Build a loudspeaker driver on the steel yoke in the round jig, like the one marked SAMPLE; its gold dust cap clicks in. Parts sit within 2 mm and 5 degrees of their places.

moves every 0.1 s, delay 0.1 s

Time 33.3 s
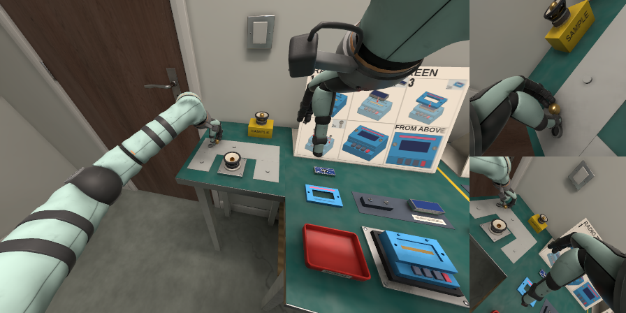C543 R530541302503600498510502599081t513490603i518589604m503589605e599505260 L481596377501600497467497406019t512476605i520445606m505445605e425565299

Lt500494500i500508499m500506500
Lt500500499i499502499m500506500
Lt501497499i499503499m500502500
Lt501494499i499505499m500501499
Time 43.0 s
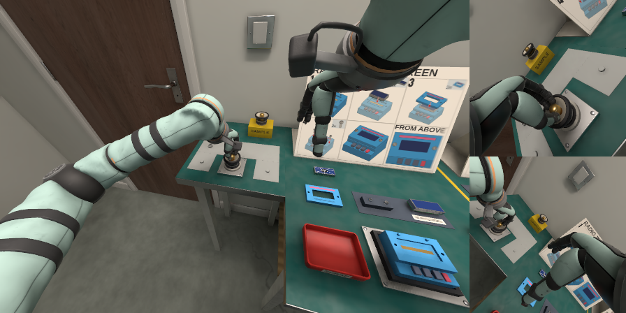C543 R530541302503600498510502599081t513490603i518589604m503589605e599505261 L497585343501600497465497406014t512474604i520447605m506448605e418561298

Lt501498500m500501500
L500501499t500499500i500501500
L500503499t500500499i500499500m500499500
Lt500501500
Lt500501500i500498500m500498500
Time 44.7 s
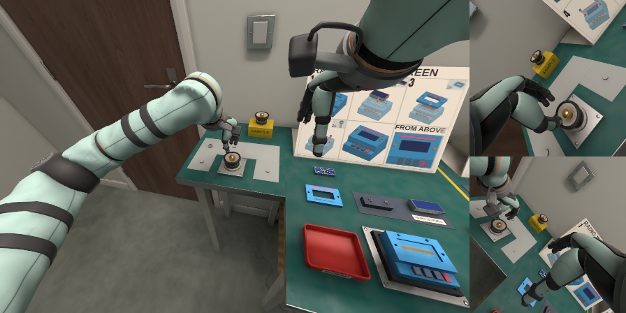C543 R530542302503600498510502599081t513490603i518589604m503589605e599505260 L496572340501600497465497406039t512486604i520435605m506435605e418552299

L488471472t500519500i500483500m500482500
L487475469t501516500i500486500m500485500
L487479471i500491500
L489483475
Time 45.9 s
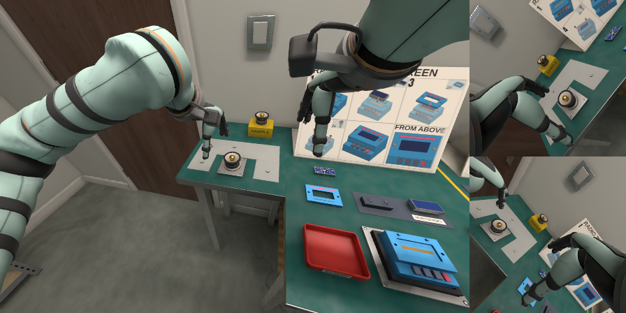C543 R530541302503600498510502599081t513490603i518589604m503589605e599505261 L489559324501600497465497406080t513507604i520414605m506415605e409541295

hold
hold
hold
hold
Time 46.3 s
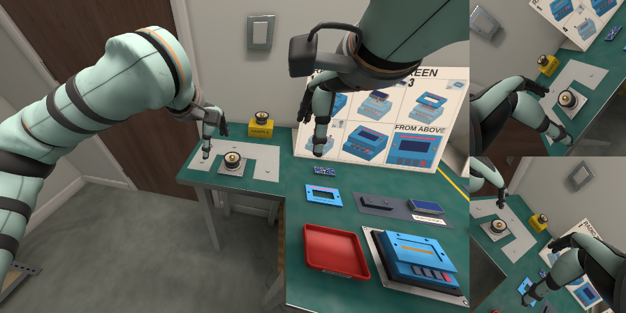C543 R530542302503600498510502599081t513490603i518589604m503589605e599505261 L489559324501600497465497406080t513507604i520414605m506415605e409541295

done
